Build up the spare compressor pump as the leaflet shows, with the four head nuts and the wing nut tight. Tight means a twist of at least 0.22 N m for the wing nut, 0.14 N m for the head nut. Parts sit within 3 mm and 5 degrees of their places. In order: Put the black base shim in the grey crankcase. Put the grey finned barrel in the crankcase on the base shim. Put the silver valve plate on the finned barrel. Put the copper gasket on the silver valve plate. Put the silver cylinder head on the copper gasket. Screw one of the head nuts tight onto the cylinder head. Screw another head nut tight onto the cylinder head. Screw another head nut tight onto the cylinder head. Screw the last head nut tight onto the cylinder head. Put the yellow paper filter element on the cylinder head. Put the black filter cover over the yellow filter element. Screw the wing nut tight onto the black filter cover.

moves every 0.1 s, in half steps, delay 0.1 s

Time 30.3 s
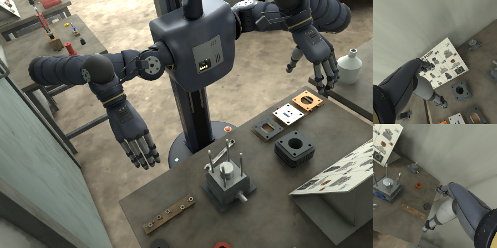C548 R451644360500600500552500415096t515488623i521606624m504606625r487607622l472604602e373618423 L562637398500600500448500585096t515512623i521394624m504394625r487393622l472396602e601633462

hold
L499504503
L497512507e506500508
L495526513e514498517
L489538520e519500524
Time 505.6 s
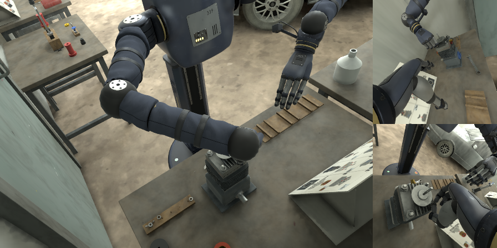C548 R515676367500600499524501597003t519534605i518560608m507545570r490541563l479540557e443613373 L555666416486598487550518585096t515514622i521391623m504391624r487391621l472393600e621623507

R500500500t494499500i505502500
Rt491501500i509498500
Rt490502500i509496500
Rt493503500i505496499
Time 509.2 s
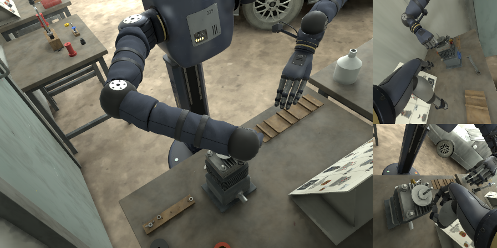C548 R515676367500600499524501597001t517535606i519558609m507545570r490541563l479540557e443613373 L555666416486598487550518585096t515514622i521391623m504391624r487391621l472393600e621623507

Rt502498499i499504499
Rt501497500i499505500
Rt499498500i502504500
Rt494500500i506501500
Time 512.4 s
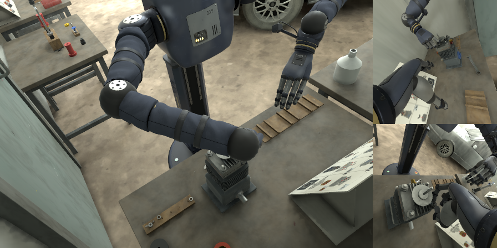C548 R515676367500600499524501597000t510537606i526556608m507545570r490541563l479540557e443613373 L555666416486598487550518585096t515514622i521391623m504391624r487391621l472393600e621623507

Rt506504497i496496497
Rt507504497
Rt506505497i496496497
Rt506505497i497495497
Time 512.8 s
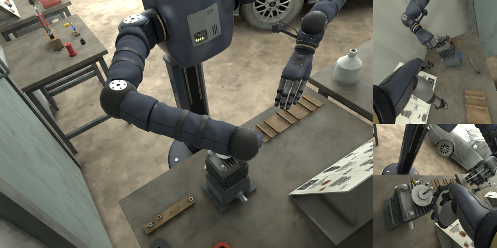C548 R515676367500600499524501597001t514535606i522558608m507545570r490541563l479540557e443613373 L555666416486598487550518585096t515514622i521391623m504391624r487391621l472393600e621623507

Rt505505497i497495497
hold
Rt502499500i499501500
Rt502498500i500504500
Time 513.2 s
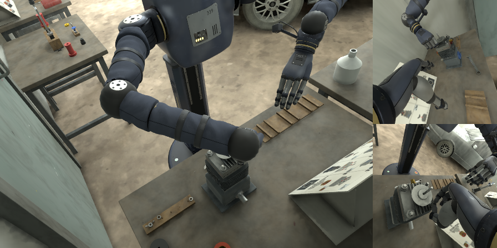C548 R515676367500600499524501597002t518535606i518558608m507545570r490541563l479540557e443613373 L555666416486598487550518585096t515514622i521391623m504391624r487391621l472393600e621623507

Rt502497500i500505500
Rt498498500i503504500
R500500500t493500500i507500500
Rt489502500i509497500
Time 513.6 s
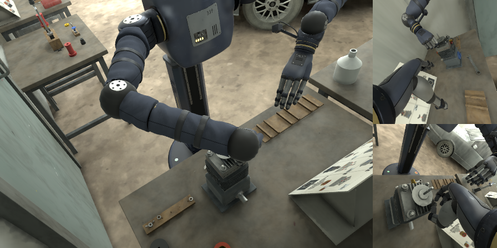C548 R515676367500600499524501597007t518532606i520563608m507545570r490541563l479540557e443613373 L555666416486598487550518585096t515514622i521391623m504391624r487391621l472393600e621623507

Rt490502500i507496500
Rt495503499i503495499
Rt501505499i498494498
Rt505508499i496493498
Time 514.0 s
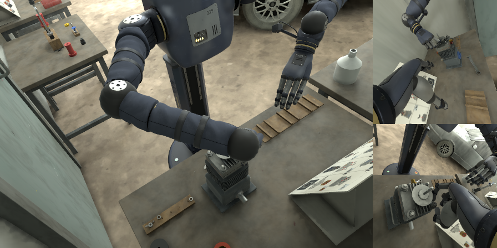C548 R515676367500600499524501597001t507535605i528558608m507545570r490541563l479540557e443613373 L555666416486598487550518585096t515514622i521391623m504391624r487391621l472393600e621623507

Rt506506499i496494498
hold
Rt506504498i497496498
Ri496496497
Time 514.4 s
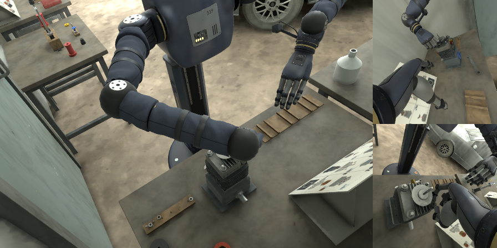C548 R515676367500600499524501597000t510537606i526556608m507545570r490541563l479540557e443613373 L555666416486598487550518585096t515514622i521391623m504391624r487391621l472393600e621623507

Rt507504497i496496497
Ri496496497
Rt506505497i496495497
Rt506505497i497495497
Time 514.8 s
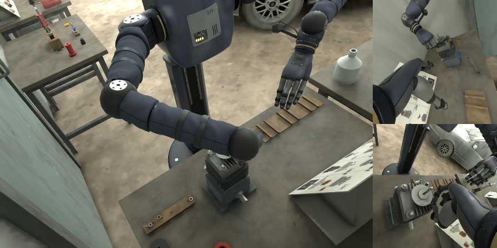C548 R515676367500600499524501597001t515535606i522558608m507545570r490541563l478540557e443613373 L555666416486598487550518585096t515514622i521391623m504391624r487391621l472393600e621623507

hold
Rt502499500i499501500
Rt501497500i499504500
Rt501496500i499506500
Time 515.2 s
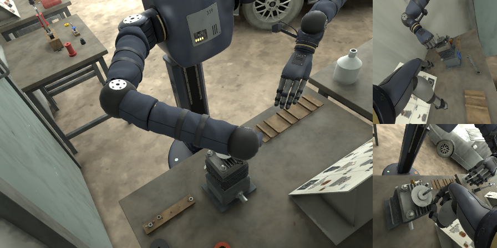C548 R515676367500600499524501597000t519536604i519558608m507545570r490541563l478540557e443613373 L555666416486598487550518585096t515514622i521391623m504391624r487391621l472393600e621623507

Rt499496501i501505500
Rt494497502i504502501
Rt490499502i508499501
Rt489501501i509497500
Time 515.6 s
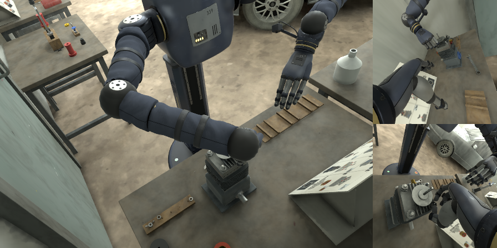C548 R515676367500600499524501597006t516533605i522563608m507545570r490541563l478540557e443613373 L555666416486598487550518585096t515514622i521391623m504391624r487391621l472393600e621623507

Rt493502500i505496499
Rt499504500i500494499
Rt504507499i496492498
Rt506508498i496492498
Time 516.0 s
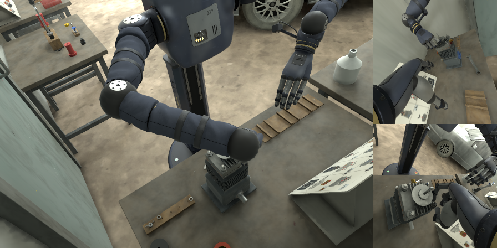C548 R515677367500600499524501597000t508536605i527557607m507545570r490541563l478540557e443613373 L555666416486598487550518585096t515514622i521391623m504391624r487391621l472393600e621623507

Rt505505498i497495498
Rt506505498i497496498
Rt506504497i496496497
Rt507504497i496496497
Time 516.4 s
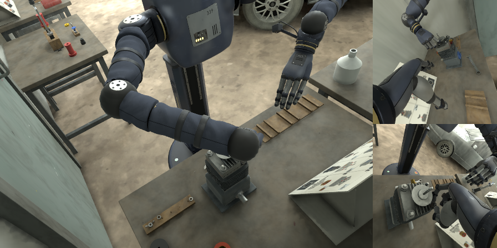C548 R515676367500600499524501597000t510536606i526556608m507545570r490541563l478540557e443613373 L555666416486598487550518585096t515514622i521391623m504391624r487391621l472393600e621623507

Ri496496497
Rt506505497i496496497
Rt505505497i496495497
Rt505505497
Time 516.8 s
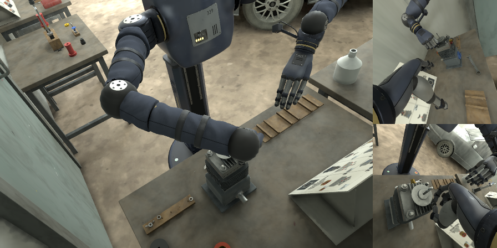C548 R515676367500600499524501597001t516535606i521558608m507545570r490541563l478540557e443613373 L555666416486598487550518585096t515514622i521391623m504391624r487391621l472393600e621623507

hold
Rt501499500i499503500
Rt500496501i499506500
hold
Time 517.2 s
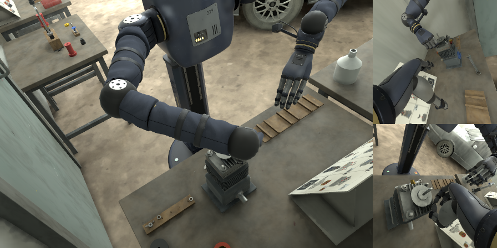C548 R515676367500600499524501597001t519536604i519558608m507545571r490541563l478540557e443613373 L555666416486598487550518585096t515514622i521391623m504391624r487391621l472393600e621623507

Rt497496501i503505500
Rt492498501i507500500
Rt489500501i510497500
Rt491502500i507496500
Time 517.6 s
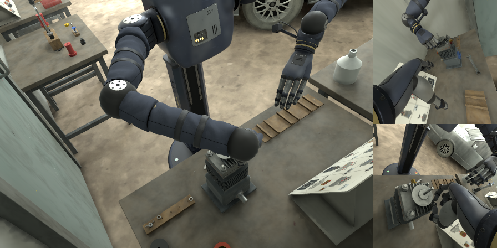C548 R515676367500600499524501597006t514533605i524562608m507545570r490541563l478540557e443613373 L555666416486598487550518585096t515514622i521391623m504391624r487391621l472393600e621623507

Rt497503500i503495500
Rt502506500i497493499
Rt505508499i495492498
Rt505505499
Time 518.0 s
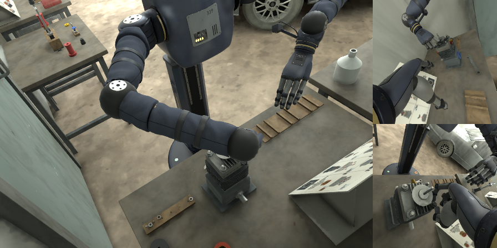C548 R515676367500600499524501597000t509537606i527555608m507545570r490541563l478540557e443613373 L555666416486598487550518585096t515514622i521391623m504391624r487391621l472393600e621623507

Ri497496498
Rt506504497
Rt506504497i496496497
Rt507505497i496496497
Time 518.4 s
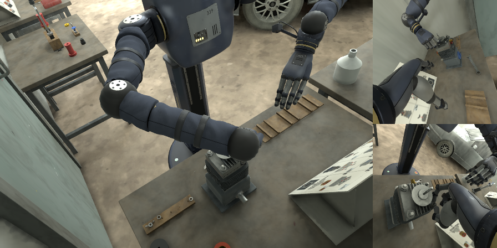C548 R515676367500600499524501597000t511536606i526556609m507545570r490541563l478540557e443613373 L555666416486598487550518585096t515514622i521391623m504391624r487391621l472393600e621623507

Rt506505497i495496497
Rt506505497
Ri497495497
Rt505506497
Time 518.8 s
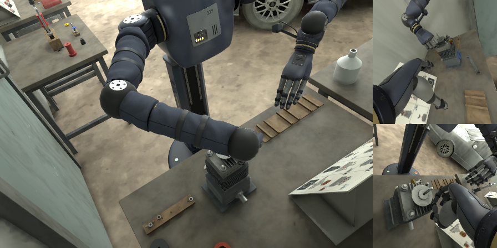C548 R515676367500600499524501597001t516535606i520558609m507545570r490541563l478540557e443613373 L555666416486598487550518585096t515514622i521391623m504391624r487391621l472393600e621623507

Rt502499500i499501500
R499506498t501497500i499504500
Rt500496500i499506500
Rt498496501i501506500
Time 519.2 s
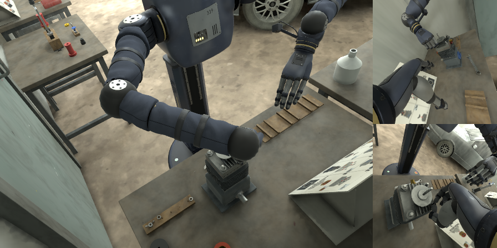C548 R515676367500600499524501597001t519535604i519558608m507545571r490541563l478540557e443613373 L555666416486598487550518585096t515514622i521391623m504391624r487391621l472393600e621623507

Rt494498501i506502500
Rt490499502i509498500
Rt490501501i509496500
Rt494502501i504495500
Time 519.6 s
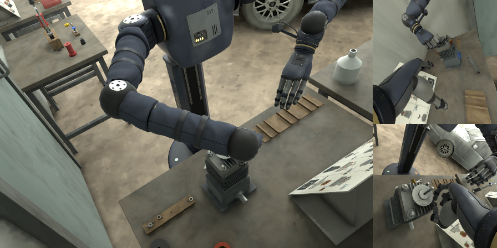C548 R515677367500600499524501597005t511533605i526562608m507545570r490541563l478540557e443613373 L555666416486598487550518585096t515514622i521391623m504391624r487391621l472393600e621623507

Rt500505500i499494499
Rt505507499i496493498
Rt505507498i495493498
Rt506505498i497496498
